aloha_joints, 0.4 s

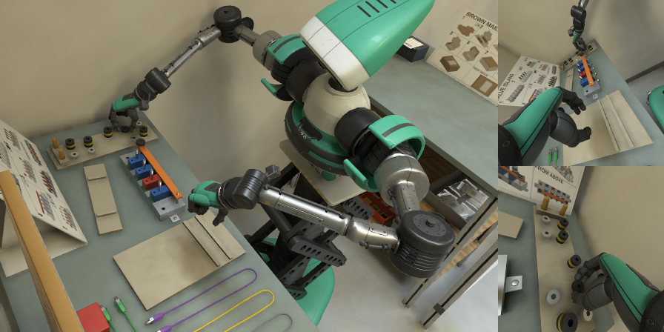R joints 96 85 -107 112 46 -60 76, 482 -439 879, 0 0 -100, 83 -56 0, 22, tips 15 26 125, 24 63 126, 6 64 126, -10 40 66, -21 39 60. L joints 116 57 -107 114 114 -49 -25, 445 92 1012, 1 -1 -100, -28 96 -1, 34, tips 15 -23 124, 23 -71 125, 6 -71 125, -10 -40 66, -21 -39 60. Torso joints 259. Base. Camera 800 638 1801, -46 -57 -68, -85 50 16
[2.019, 0.993, -1.875, 1.991, 1.981, -0.862, -0.431, 0.35, 0.015, -0.023, 0.124, 0.023, -0.071, 0.125, 0.006, -0.071, 0.125, -0.010, -0.040, 0.066, -0.021, -0.039, 0.060, 1.669, 1.491, -1.867, 1.946, 0.794, -1.039, 1.335, 0.23, 0.015, 0.026, 0.125, 0.024, 0.063, 0.126, 0.006, 0.064, 0.126, -0.010, 0.040, 0.066, -0.021, 0.039, 0.060, 0.259, 0.000, 0.000, 0.000]

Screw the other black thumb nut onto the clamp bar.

[2.019, 0.993, -1.875, 1.991, 1.981, -0.862, -0.431, 0.35, 0.015, -0.022, 0.124, 0.023, -0.071, 0.125, 0.006, -0.071, 0.125, -0.010, -0.040, 0.066, -0.022, -0.039, 0.059, 1.669, 1.491, -1.868, 1.946, 0.794, -1.038, 1.335, 0.06, 0.017, 0.041, 0.122, 0.023, 0.058, 0.124, 0.006, 0.059, 0.124, -0.010, 0.040, 0.063, -0.020, 0.039, 0.056, 0.259, 0.000, 0.000, 0.000]
